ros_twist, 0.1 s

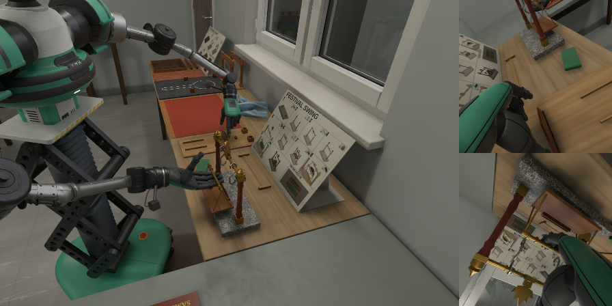R 502 -56 186, 80 40 45, 34 32 -88, 96, tips 15 -25 116, 21 119 116, 4 119 118, -13 120 114, -28 116 93. L 469 381 69, -17 -9 -98, -45 89 0, 72, tips 15 12 123, 15 -106 124, 6 -44 75, -10 -40 66, -21 -39 59. Base. Camera 643 -688 697, -12 81 -58, 99 15 1

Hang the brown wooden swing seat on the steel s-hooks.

right_twist: {linear: {x: 0.000, y: 0.000, z: 0.000}, angular: {x: 0.00, y: 0.00, z: 0.00}}
right_gripper: {position: 0.096}
right_thumb: {thumb_x: 0.000, thumb_y: 0.000, thumb_z: 0.000}
right_index: {index_x: 0.000, index_y: 0.000, index_z: 0.000}
right_middle: {middle_x: 0.000, middle_y: 0.000, middle_z: 0.000}
right_ring: {ring_x: 0.000, ring_y: 0.000, ring_z: 0.000}
right_little: {little_x: 0.000, little_y: 0.000, little_z: 0.000}
left_twist: {linear: {x: 0.000, y: 0.000, z: 0.000}, angular: {x: 0.00, y: 0.00, z: 0.00}}
left_gripper: {position: 0.072}
left_thumb: {thumb_x: 0.000, thumb_y: 0.000, thumb_z: 0.000}
left_index: {index_x: 0.000, index_y: 0.000, index_z: 0.000}
left_middle: {middle_x: 0.000, middle_y: 0.000, middle_z: 0.000}
left_ring: {ring_x: 0.000, ring_y: 0.000, ring_z: 0.000}
left_little: {little_x: 0.000, little_y: 0.000, little_z: 0.000}
cmd_vel: {linear: {x: 0.000, y: 0.000}, angular: {z: 0.00}}
